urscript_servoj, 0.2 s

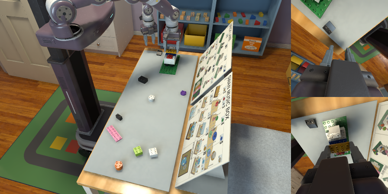R joints -44 77 13 42 -1 47 -46, 451 182 110, 1 -1 -100, 100 1 1, 63. L joints 21 37 54 98 -1 -9 -75, 289 275 85, 0 0 -100, -82 -57 0, 40. Torso joints 824. Base. Camera 674 -967 873, -24 67 -70, 96 28 -6
servoj([-0.7654, 1.3504, 0.2260, 0.7374, -0.0199, 0.8259, -0.8003]) # right
rq_move(84) # right
servoj([0.3599, 0.6394, 0.9500, 1.7165, -0.0116, -0.1629, -1.3122]) # left
rq_move(148) # left
set_torso([0.824])
set_base([0.000, 0.000, 0.0000])

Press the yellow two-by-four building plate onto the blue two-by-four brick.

rq_move(111) # right
servoj([0.3591, 0.6381, 0.9497, 1.7176, -0.0126, -0.1624, -1.3110]) # left
set_base([0.000, 0.000, -0.0001])
